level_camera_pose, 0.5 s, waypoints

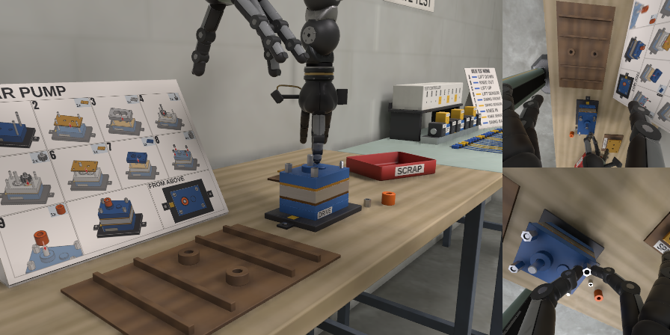R 134 171 921, 0 100 0, 7 0 100, 9, tips 0 -13 145, 23 104 128, 0 13 145, -23 103 128. L -25 -5 665, 0 100 0, -75 0 66, 126, tips 0 76 145, 23 -103 129, 0 -74 147, -23 -103 129. Base. Camera 287, 0 21 98, 100 1 0
R534543480500600500507500600009t500500500i500500500m500500500r500500500 L494499416500600500425500566126t500500500i500500500m500500500r500500500 B500500500

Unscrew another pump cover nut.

R533543480500600500491500600000t500500499m500496499
